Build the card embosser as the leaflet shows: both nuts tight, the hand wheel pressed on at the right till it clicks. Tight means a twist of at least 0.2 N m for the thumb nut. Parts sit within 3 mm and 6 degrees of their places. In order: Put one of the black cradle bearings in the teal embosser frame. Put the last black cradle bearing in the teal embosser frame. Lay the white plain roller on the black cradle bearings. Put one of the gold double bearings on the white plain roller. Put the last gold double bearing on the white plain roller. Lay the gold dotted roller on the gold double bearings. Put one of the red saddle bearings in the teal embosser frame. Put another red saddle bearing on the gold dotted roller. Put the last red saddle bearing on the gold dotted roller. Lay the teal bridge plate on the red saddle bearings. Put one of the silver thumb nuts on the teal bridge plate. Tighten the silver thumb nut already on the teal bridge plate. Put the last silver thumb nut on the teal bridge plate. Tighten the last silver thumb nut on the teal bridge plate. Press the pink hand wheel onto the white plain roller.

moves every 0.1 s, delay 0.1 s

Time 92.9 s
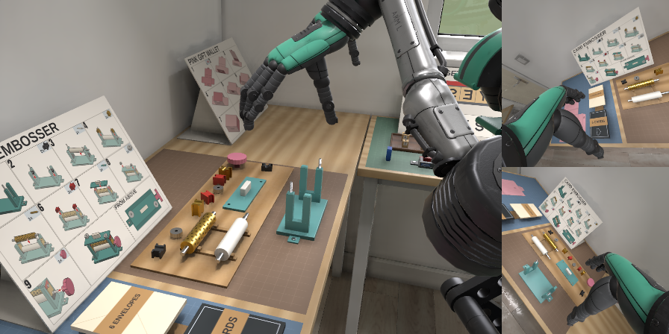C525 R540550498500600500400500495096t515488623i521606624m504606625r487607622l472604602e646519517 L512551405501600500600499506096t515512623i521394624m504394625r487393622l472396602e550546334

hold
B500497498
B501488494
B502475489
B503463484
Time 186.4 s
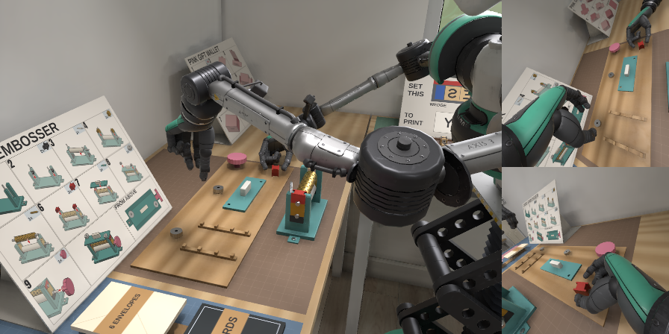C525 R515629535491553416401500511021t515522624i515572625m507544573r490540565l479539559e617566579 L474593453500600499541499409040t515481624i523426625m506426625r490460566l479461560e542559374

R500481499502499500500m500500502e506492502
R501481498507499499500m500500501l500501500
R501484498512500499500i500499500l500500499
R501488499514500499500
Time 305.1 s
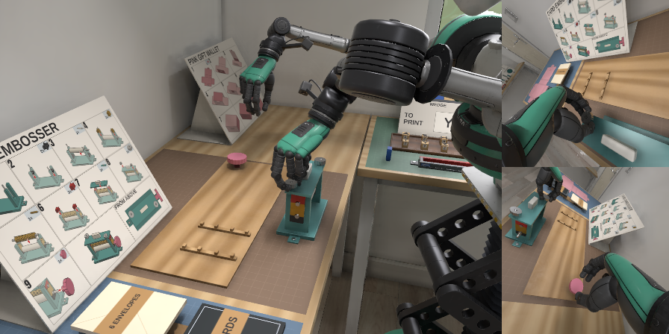C525 R505593549500600499441499419028t515525624i523569626m506568626r490540566l479539560e598562576 L520606464502600500591499540017t517469624i523436625m505437624r490460561l479460555e540530396

L499500500500558500500r500499497l500499498
L500500500500558500500e514498448
L500500500501557500500t499480493m501507497r500499498l500499498
Re500500500 L500500500501556500500e515501462
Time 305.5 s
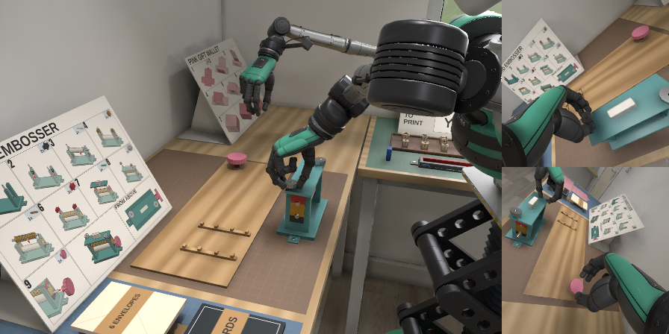C525 R505593549500600499441499419028t515525624i523569626m506568626r490540566l479539560e598562575 L520606464501600498589498454017t516469624i523437625m505437625r490459558l479459552e546527372

L500500500501550500500r499499498l500499498e513495477
L500500500501542500500
L501501501501537499500t503481493i499512496l500500499
L502500502501535499500e499517491
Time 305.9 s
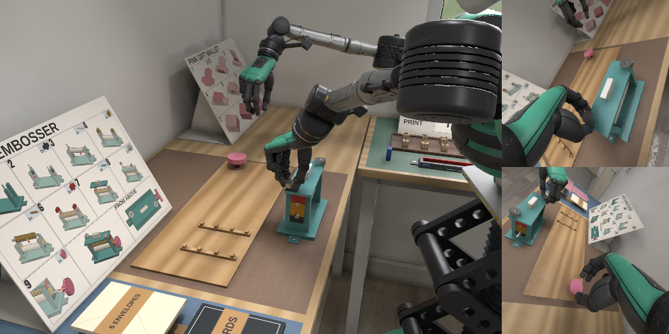C525 R505593549500600499441499419028t515525624i523569626m506568626r490540566l478539560e598562575 L519606463499600498547498412016t515468623i522433626m506439623r490458556l477458551e549526365

L503501503501536499500i500514496m499506498r500498500e495532492
L503501503501537499500i499512497l501500500e493545493
L503501502500540499500t505482494r500499500e491553500
L503501501500547499500
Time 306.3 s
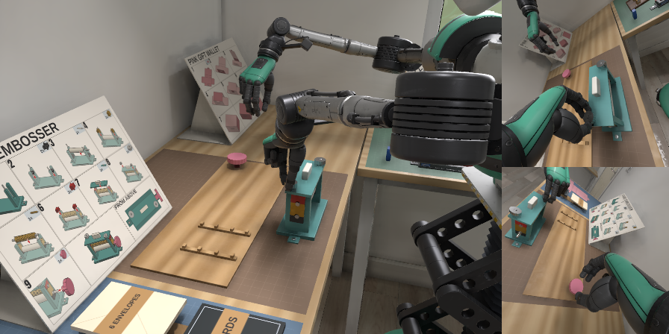C525 R505593549500600499441499419028t515525624i523569626m506568626r490540566l479539560e598562575 L519606464499600499505499400011t511466623i523438625m505442623r490457556l477458551e548536363

L503501501500554499500i499509497
L503500501500558499500
L503501501500559499500
L503501500500559499500m500504499e486507553
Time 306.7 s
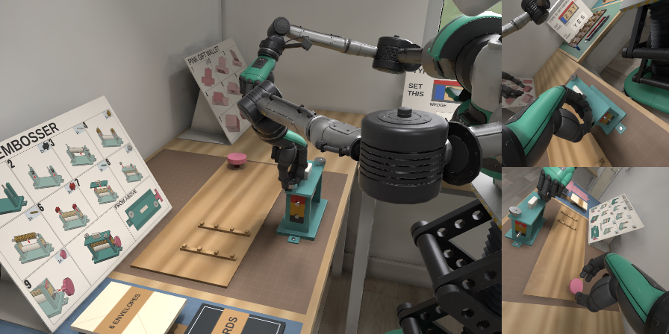C525 R505593549500600499441499419028t515525624i523569626m506568626r490540566l479539560e598562576 L519606464498600500437499423009t511465623i523439625m505442623r490457556l478458551e542551372

L503501500499558499500t505484495m501503499e489497556
L503500500498558500500
L502500499498558500500t505486496i499508498m501501500e496494553
L502500499498559500500t505489497i499507498m500501500
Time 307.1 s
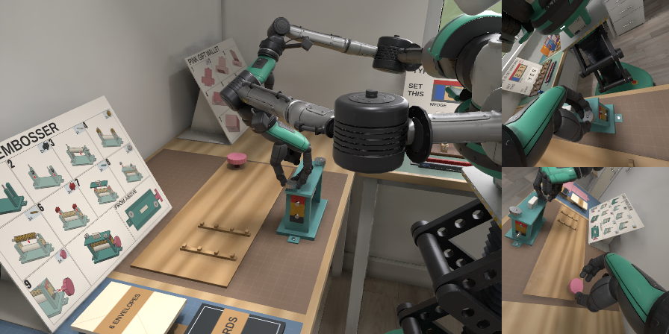C525 R505594550500600499441499419028t515525624i523569626m506568626r490540566l479539560e598562576 L520606464499600502400499502008t511464623i524439625m506444622r490457556l478458551e538551398

L501500498498559500500t505491498i499506499m500500501e503487541
L501501497498558500500t505494499i498506499m500499501e504482533
L501500497499549500500t504496500i499504499m501498501
L500501497499529500500t504498500r500500501l501500501
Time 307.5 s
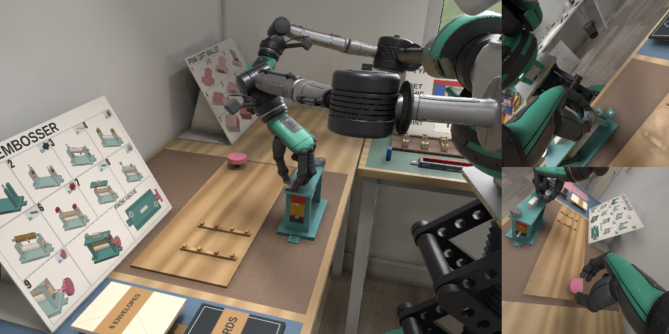C525 R505593550500600499441499419028t515525624i523569626m506568626r490540566l479539560e598562576 L520606464500600502425499566010t512465623i524438626m505442624r490457556l478458551e539547409

Lt503498500i499502499m501499501r500501502l501501502
Li499503500r500501503l501501503
Li500502500m500499501r500502504l501501503
L500500500t502496499r500501504l501501503
